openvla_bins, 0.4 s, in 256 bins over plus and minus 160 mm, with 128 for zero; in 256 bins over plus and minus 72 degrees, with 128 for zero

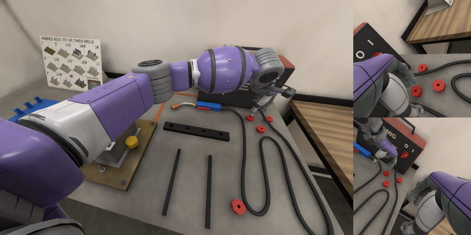R 417 44 216, 0 70 72, 24 -70 68, 43, tips 15 17 124, 24 76 125, 6 76 126, -10 40 66. L 325 -28 486, 0 70 71, -84 39 -38, 46, tips 15 -17 124, 23 -77 125, 6 -78 125, -10 -40 66. Base. Camera 435, 0 -70 -71

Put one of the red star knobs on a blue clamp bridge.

128 128 128 128 128 128 115 128 128 128 128 128 128 128 128 128 128 128 128 128 128 128 128 128 128 122 128 128 128 128 128 128 128 128 128 128 128 128 137 104 125
